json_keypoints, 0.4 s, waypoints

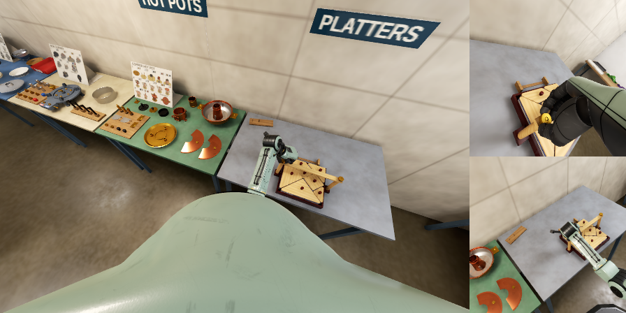R 572 -293 998, 1 0 -100, 17 -98 0, 16, tips 20 38 148, 32 74 150, 8 73 149, -13 51 67. Base. Camera 99 -1 1792, 54 -1 -84, -1 -100 0
{"arm": {"points": [570.6, -292.8, 1118.2, 568.6, -275.1, 998.2, 574.9, -310.5, 998.3], "thumb": [19.6, 38.4, 148.1], "index": [32.1, 73.8, 149.6], "middle": [7.9, 73.0, 149.0], "ring": [-13.4, 51.3, 67.4]}, "base": [0.0, 0.0, 0.000]}

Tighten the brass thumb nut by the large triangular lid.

{"arm": {"points": [573.2, -292.4, 1118.2, 572.0, -281.6, 998.2, 574.5, -303.3, 998.2], "thumb": [27.2, 71.4, 135.0], "index": [27.8, 54.2, 141.8], "middle": [7.0, 59.0, 142.2], "ring": [-13.4, 50.5, 67.9]}, "base": [-0.1, 0.0, 0.000]}
